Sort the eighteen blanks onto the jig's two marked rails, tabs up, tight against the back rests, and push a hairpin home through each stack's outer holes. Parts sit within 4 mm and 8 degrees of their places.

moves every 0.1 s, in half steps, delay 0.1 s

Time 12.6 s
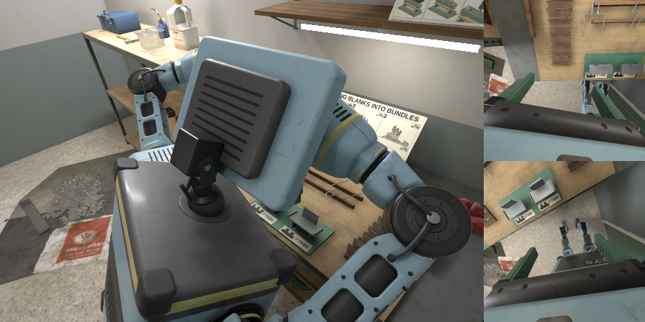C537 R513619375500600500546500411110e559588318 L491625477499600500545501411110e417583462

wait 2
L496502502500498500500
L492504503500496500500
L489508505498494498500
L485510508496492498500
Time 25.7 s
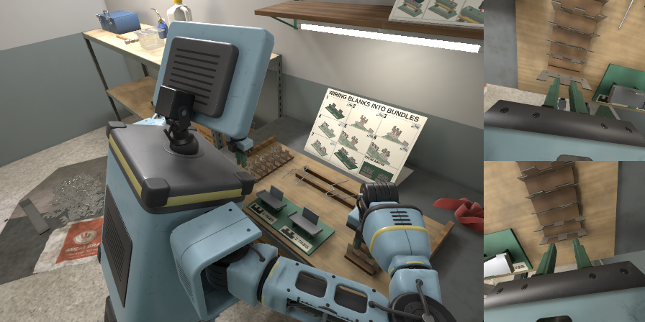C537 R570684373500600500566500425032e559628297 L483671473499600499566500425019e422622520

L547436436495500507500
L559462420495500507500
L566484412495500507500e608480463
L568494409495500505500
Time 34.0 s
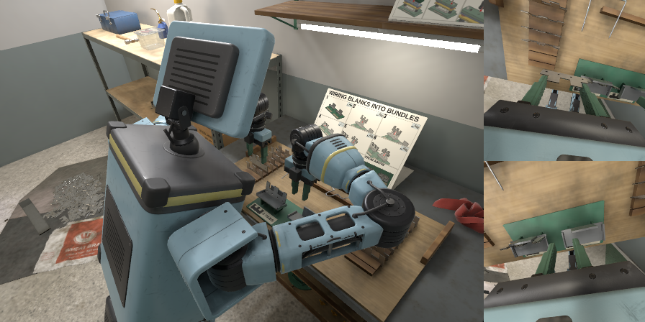C537 R535670416494600495567501426032e566622346 L501661460496600497566501425064e446615512

R566506442502500498500 L558500412496500502500
R566506442502500496500 L558500414496500502500
R564506442502500496500 L556500415496500502500
R564504444502500498500 L556498417496500502500
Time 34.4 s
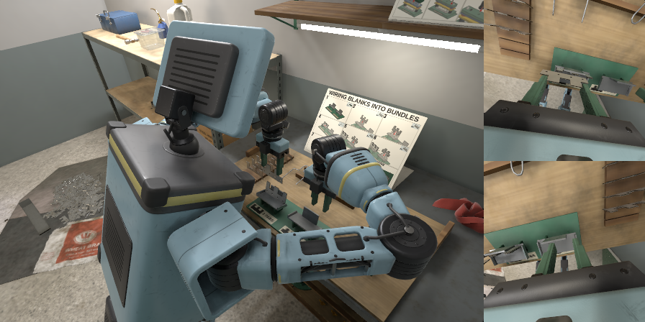C537 R548671403496600497567500426032e567623329 L513661441493600495566501425064e465614500

R564504442504500498500 L556498417e570494431
R564504442503500496500 L556500417498500502500e566492426
R564504442 L556500415496500502500e561498422
R564504442502500498500 L556498415e555496419
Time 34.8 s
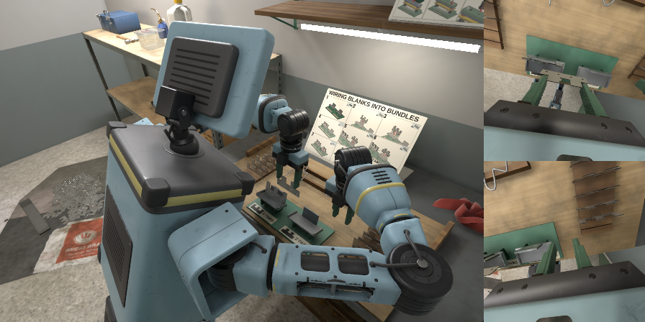C537 R562672391498600500567501426032e565624314 L525661423491599493566501425064e479613484

R562510442 L555506419498500500500
R558522447500500498500 L548528434
R549538456 L541554453
R529548474 L526560479
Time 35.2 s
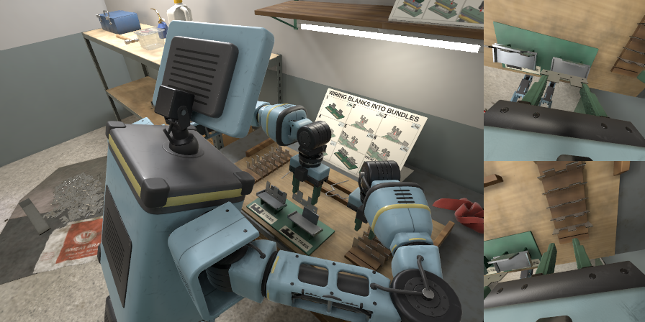C537 R574677380499600500567501426032e562626304 L536667409490599492566501425064e488616469

R513546490 L512552497
R502532498 L502534504
R500514500 L500516504
hold
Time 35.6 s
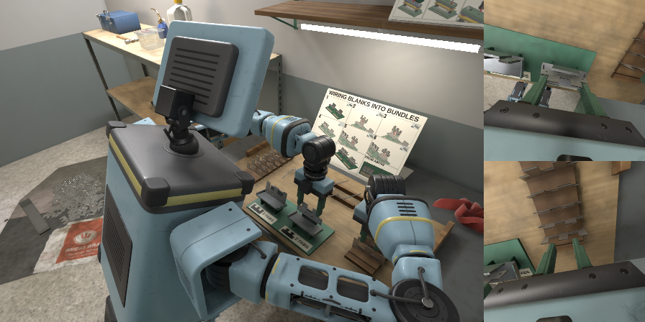C537 R576684379499600500567500426032e561629303 L537674408491599492566500425064e489621468

hold
hold
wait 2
R500516500 L498512498502500500500
R500532502 L498524498
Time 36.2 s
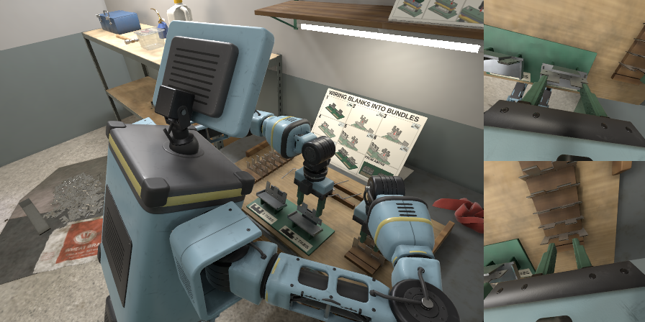C537 R576685379499600500567501426032e561629303 L537675409491599492566500425064e489621468

R500532500e500504500 L498522498502500498500
R500518500 L500512500
R500506500
hold
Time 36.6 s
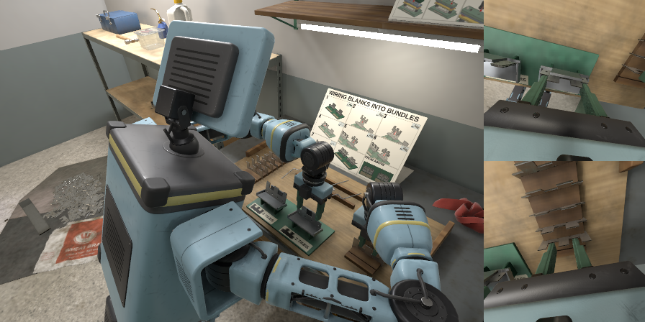C537 R576690379499600500567500426032e561630303 L537679408492599493566500425064e489623468

hold
R500500500500500500468 L500500498500500502514
L500500500500500502507
L500500500500500500500
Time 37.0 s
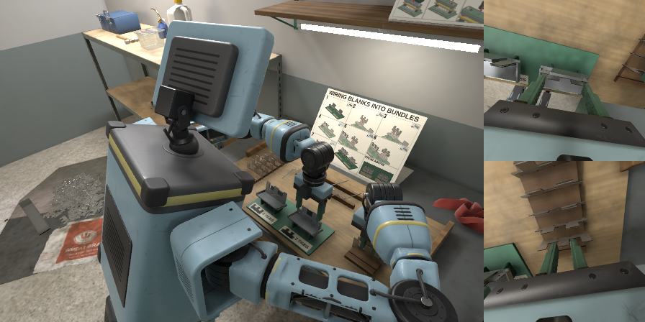C537 R576690379499600500567500426019e561630303 L537679408491599493566501425071e489623468

hold
R500498500 L500498500
R500482500 L500480500
R500462500 L496462502e498472502
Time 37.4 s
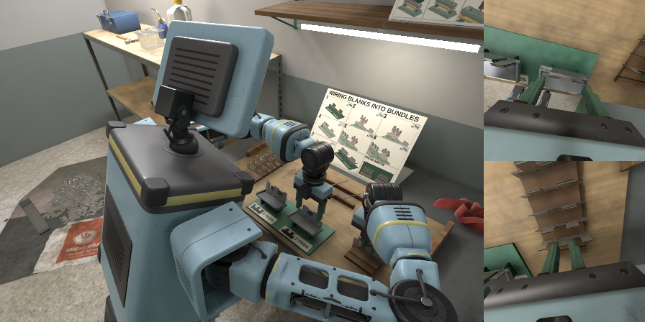C537 R576689379499600500567501426019e561630303 L537677408491599493566501425071e489622468

R498434500 L486450520
R496412502 L477452541500500500461
R484406514 L467472560502500498500
R467414528498500502500 L460494571
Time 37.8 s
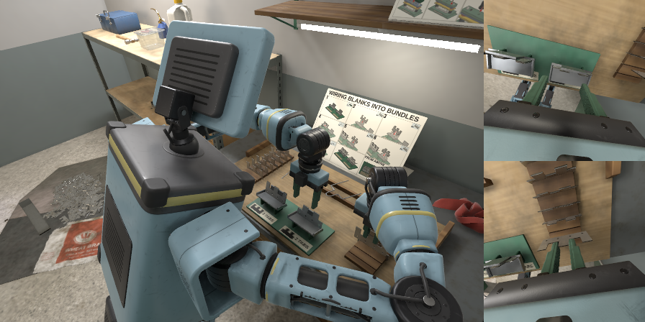C537 R575672380499600500567501426019e562624304 L532668416492600494566500425048e485617476

R449436544497500504500e513468545 L457504576502500498500
R434462558497500504500 L457504576502500498500
R427482565497500504500 L457506576504500498500
R423494566497500504500 L457508576e445498563
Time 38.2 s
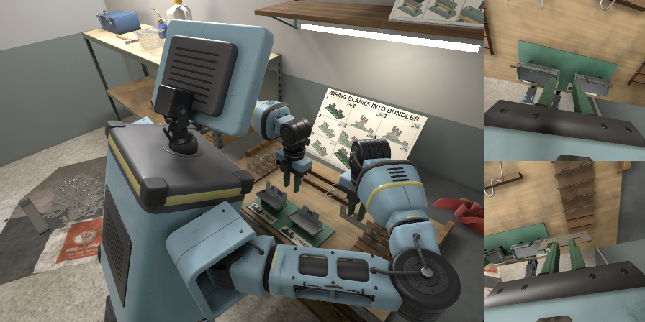C537 R562662391497600497567500426019e565619316 L523669432495600495566500425032e474617491

R423498568 L457504576502500498500
R423498568498500504500e507488578 L457502576502500498500
R422498568497500504500 L459502575504500498500
R421500566497500504500 L459504575
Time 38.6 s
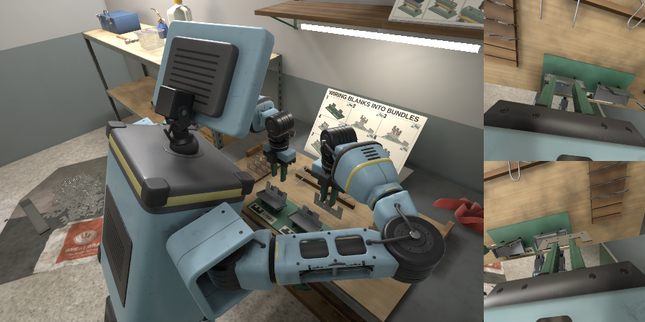C537 R545662405494600495567500426019e566617333 L514670448497600497566500425032e461617504

R423498568497500504500 L457506576504500498500
R423498568 L457506576
R421498566498500502500 L457504576502500498500e426502537
R423500566498500504500e476490587 L457504576502500498500e423500533
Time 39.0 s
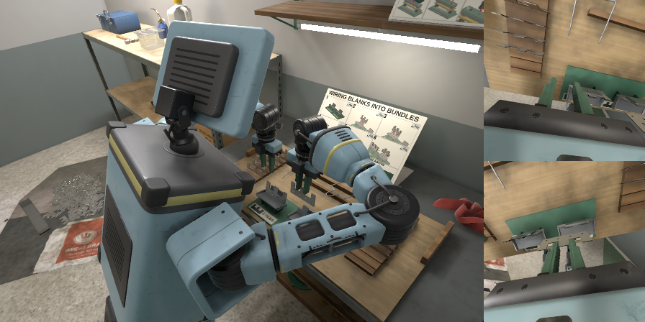C537 R528662420492599493567500426019e564616353 L505671464499600499566500425032e445619513

R423500568498500504500 L457504576e421502530
R425504565 L457508576502500500500
R440528557 L460522569502500500500
R459554545 L464538557
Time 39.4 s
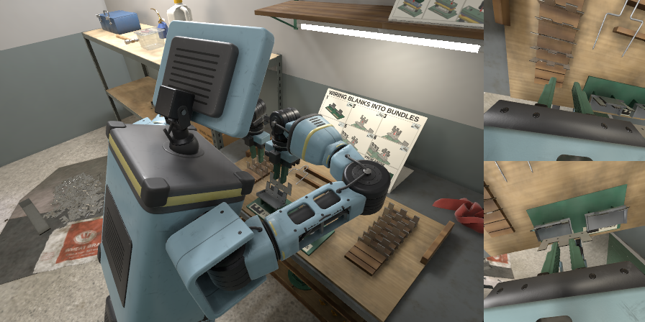C537 R513664433491599492567500426019e557616371 L495674480500600499566500425032e429620518

R479560527 L480548537
R495552511500500500500 L494548515
R504532502 L498532502
R504514500 L500514500
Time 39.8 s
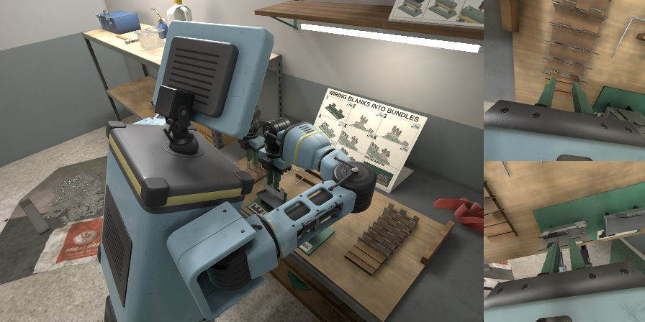C537 R510675437490599491567500426019e555622375 L493683485499600500566500425032e424625519

R502504502 L500504500
R500502500
hold
hold
R500512500 L500516500
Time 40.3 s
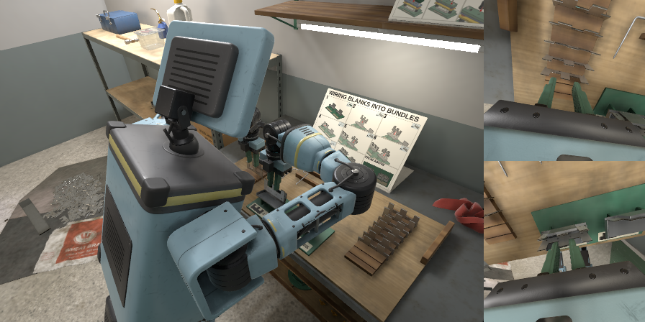C537 R511675437490599491567500426019e555622375 L493683485499600500566500425032e424625519

R498524500502500500500 L500530500
R498522500 L500530500
R500512500 L502518500
L500508500
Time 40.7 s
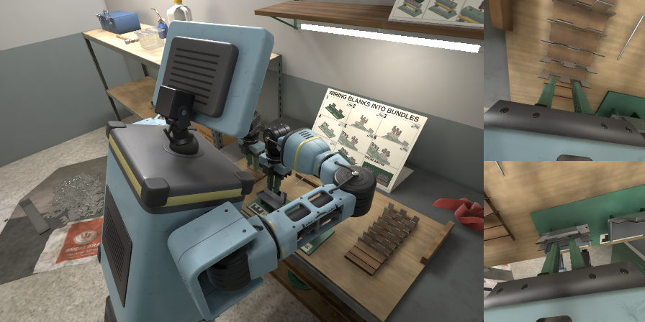C537 R510679437491599492567501426019e556624375 L493688485499600500566500425032e425628519

hold
hold
R500500500500500500514 L500500500500500500468
R500500500500500500507
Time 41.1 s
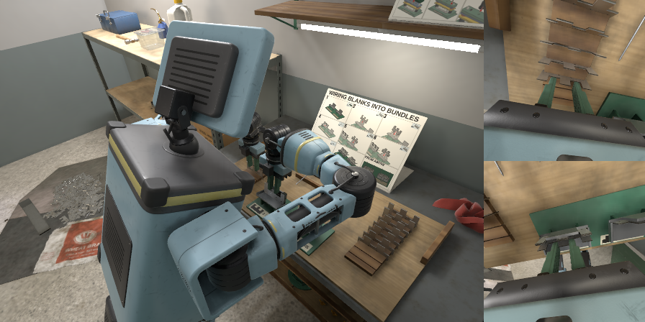C537 R510679437491599492567501426021e556624375 L493689485500600500566500425030e424628519

hold
hold
R500498500 L500498500
R500482500 L500484500e502484500
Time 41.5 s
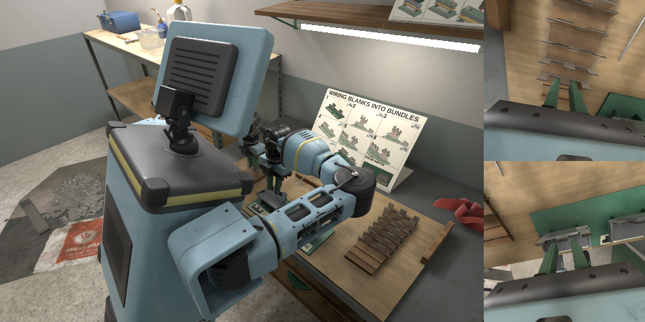C537 R510679437491599492567500426026e556624375 L493689485500600500566500425019e424628519

R504462498 L500464500
R526450479 L500440498
R552454460502500498540 L501424494
R574472445504500498540e533480424 L506418485498500502500
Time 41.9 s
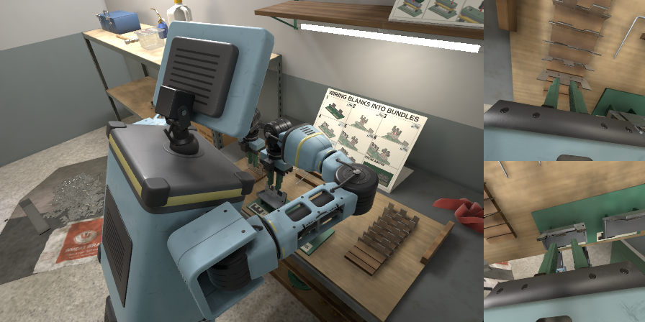C537 R514671434491599493567501426026e558620369 L493680485500600500566500425019e424622519

R585496435502500498540 L511424471497500504500
R589506433502500496531 L515438454497500504500
R591508433502500496500 L519454439497500504500
R589506433503500496500 L524472429497500504500e560474481
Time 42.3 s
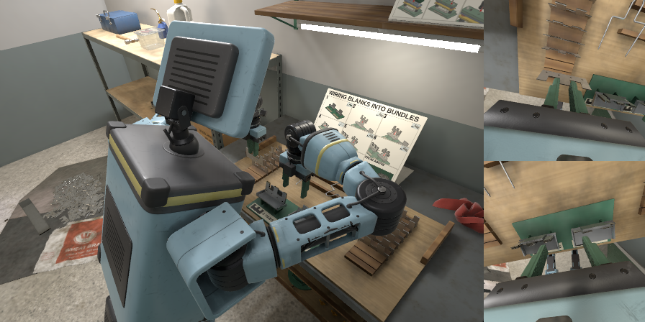C537 R532670421493600495567501426077e565620349 L495665477497600498566500425019e432616517

R589506433503500496500 L527486424497500504500
R589506433 L527494422497500504500
R589506433502500496500 L527496420495500505500
R589506433503500496500e496500416 L527496420495500505500
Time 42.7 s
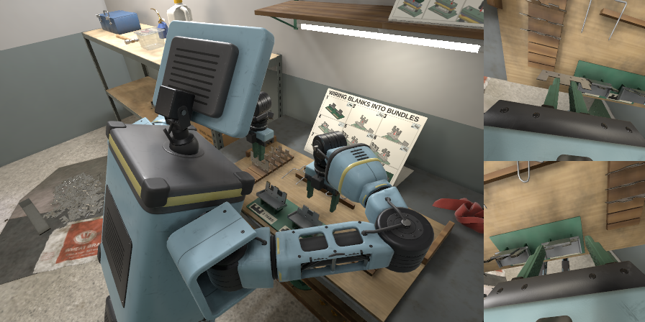C537 R551671406496600497567501426077e567622329 L501662461494600496566501425019e447613512

R589506435503500496500 L525496420
R589506433 L525496420496500502500
R587508433502500498500 L527502424496500502500e560494459
R577524440502500498500 L525528439e550506464
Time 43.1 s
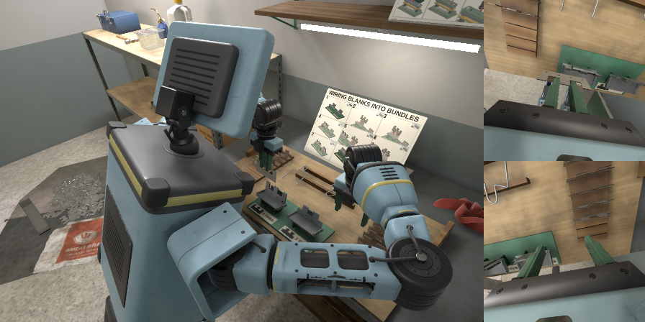C537 R570673392498600499567501426077e565623314 L506661444491599493566500425019e460612503

R563540452 L521550457e537518473
R537548473 L512558480
R515546490 L508550497
R504532498 L502532502
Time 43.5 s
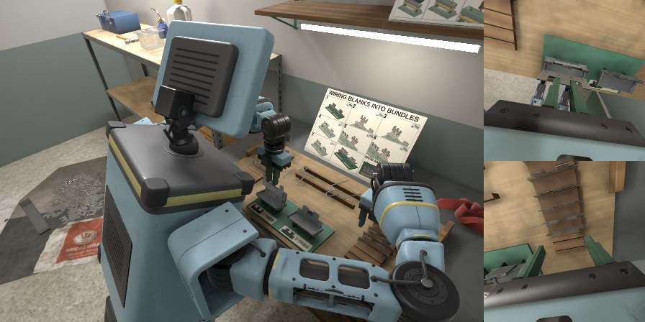C537 R581680384498600500567501426077e563625309 L510670436490599492566501425019e466616500

R500516500 L500514502
L500504500
hold
hold
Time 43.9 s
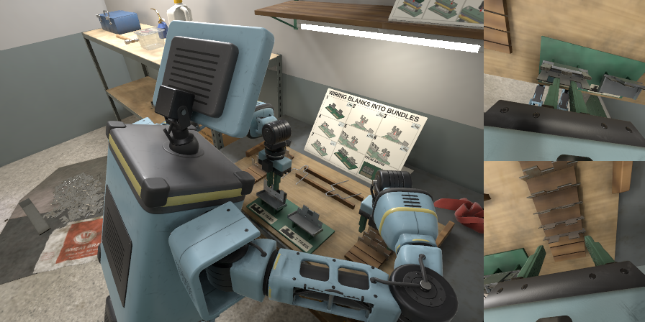C537 R582684384499600500567501426077e563627309 L510674437491599492566500425019e466618500

hold
R500516500 L500512500
R498530498500500498500 L500522500500502502500
R498530498 L500522498
R500516500 L500512500500500500500
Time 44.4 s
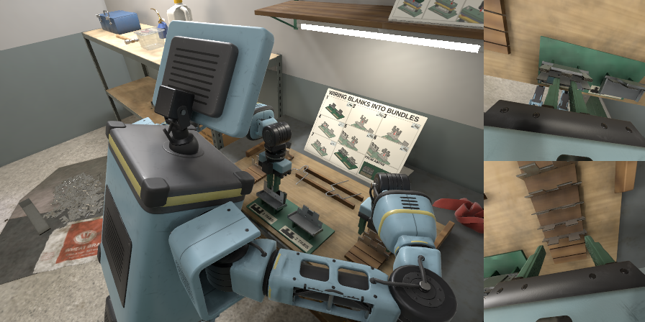C537 R581688384499600500567500426077e563629309 L510677437490599492565501424019e466620500

R500508500
hold
hold
R502500500500500500460 L500500500500500500515
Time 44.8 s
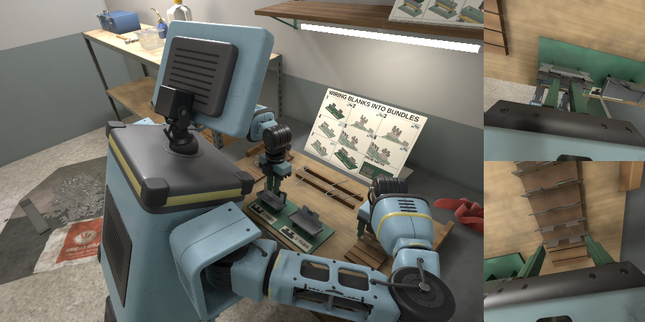C537 R581690384500600500567500426077e563629309 L510678437490599492566500425019e466621500

R500500500500500500460 L500500500500500500507
R500500500500500500460
R500500500500500500490
R500496500500500500490 L500498498
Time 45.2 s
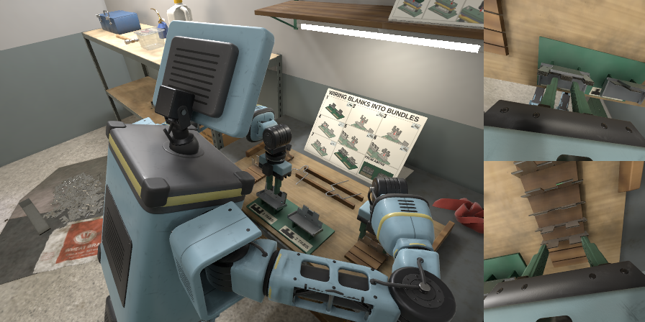C537 R581690384500600500567500426064e563629309 L510678437490599492566500425026e466621500

R500482500500500500490 L500482498
R500462500 L500462504
R496436500 L496450521502500498500
R492416503498500502500 L491452539
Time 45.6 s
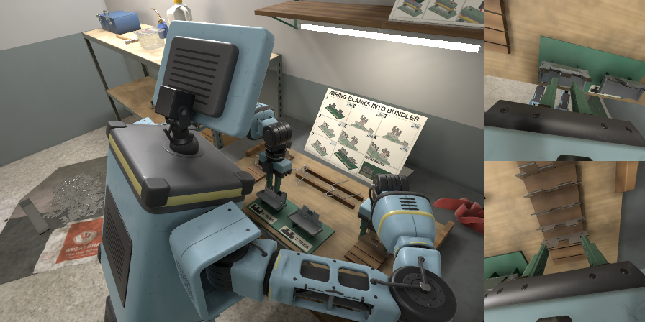C537 R581684384500600500567500426064e563627308 L510673437490599492566500425026e465617501

R479412511497500504500e504462514 L485474560502500498500
R462422521497500504500 L483496575503500496506
R443442531495500505500 L483508581503500496500
R428462537495500505500 L483508579503500496500e444500533
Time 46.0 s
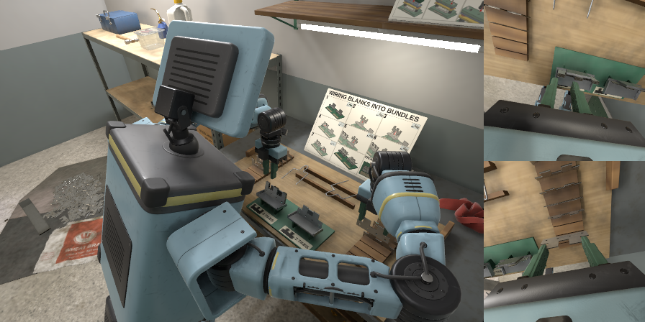C537 R576667387497600498567500426064e564620313 L507668451494600494566500425032e454617508

R420478542497500504500 L483508579505500495500
R416490542497500506500 L483506577
R415494544497500506500e506486554 L483508579504500498500
R417496544495500505500 L483508579503500496500
